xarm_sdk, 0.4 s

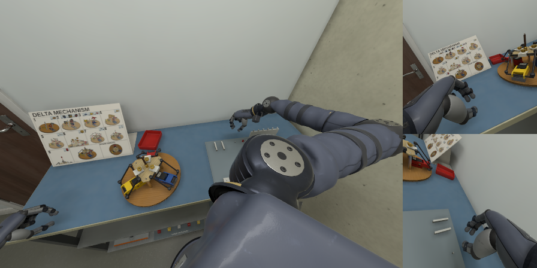R 246 -629 148, 7 2 -100, 100 -5 7, 20, tips 15 30 124, 24 64 125, 6 65 126, -10 40 66, -21 39 60. L 611 144 101, -1 -47 -88, -68 65 -34, 16, tips 15 -31 124, 24 -62 125, 6 -63 125, -10 -40 66, -21 -39 59. Base. Head -55 46. Camera 96 -66 662, 40 -58 -72, -82 -57 0
right.set_servo_cartesian([245.8, -629.5, 147.9, 176.2, -1.5, 87.1])
right.set_gripper_position(174)
right.move_thumb(15.3, 29.8, 124.1)
right.move_index(23.7, 64.3, 125.3)
right.move_middle(6.3, 64.7, 125.6)
right.move_ring(-9.7, 40.2, 66.1)
right.move_little(-21.4, 38.8, 60.0)
left.set_servo_cartesian([611.1, 144.4, 101.1, -159.0, -18.9, -140.7])
left.set_gripper_position(143)
left.move_thumb(15.2, -31.4, 124.2)
left.move_index(23.7, -62.4, 125.2)
left.move_middle(6.0, -62.7, 125.5)
left.move_ring(-9.9, -40.4, 66.1)
left.move_little(-21.5, -39.1, 59.3)
base.move(0.0, 0.0, 0.0)
head.move(-55.5, 45.7)

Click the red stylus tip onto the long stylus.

right.set_servo_cartesian([201.0, -683.1, 83.0, 175.2, -0.3, 102.8])
right.set_gripper_position(175)
right.move_thumb(15.4, 29.6, 124.1)
right.move_index(23.7, 64.9, 125.5)
right.move_middle(6.3, 64.3, 126.1)
right.move_ring(-10.0, 40.2, 66.9)
right.move_little(-21.3, 38.8, 60.1)
left.set_servo_cartesian([611.4, 144.4, 100.9, -159.0, -18.9, -140.7])
left.set_gripper_position(148)
left.move_thumb(15.1, -30.9, 124.5)
left.move_index(23.7, -63.1, 124.9)
left.move_ring(-10.1, -40.4, 65.7)
left.move_little(-21.2, -39.2, 59.2)
base.move(0.1, 0.0, 0.0)
